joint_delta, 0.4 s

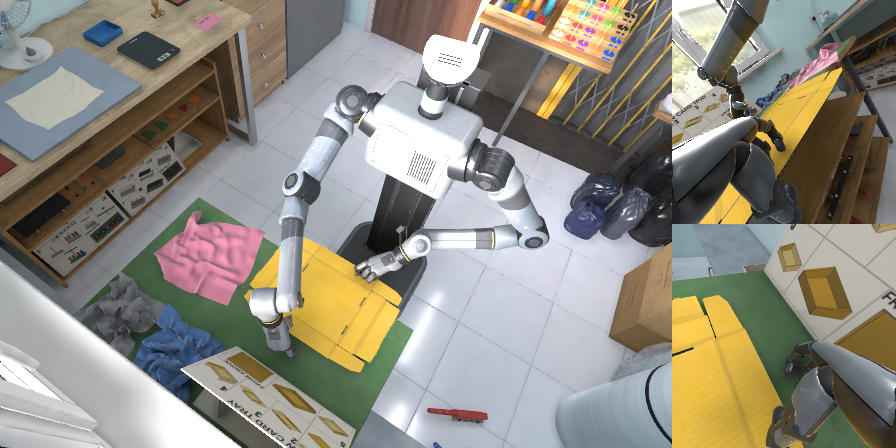R joints 57 14 -42 47 61 -71 2, 654 -46 19, -45 0 -90, 76 53 -38, 28, tips 17 16 108, 27 76 109, 6 44 74, -13 40 67. L joints -14 49 -59 125 -35 -33 58, 335 45 -7, 26 -17 -95, -78 55 -31, 28, tips 17 -15 110, 27 -76 109, 6 -43 75, -13 -41 66. Torso joints 658. Base. Camera 959 192 1274, -49 -23 -84, -53 84 8

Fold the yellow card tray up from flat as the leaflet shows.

R442527499599472492540500t500500500i500500500m500500501r500500500 L494483505470489520502499t499499498i500499500m500499500r500500500 B500500500
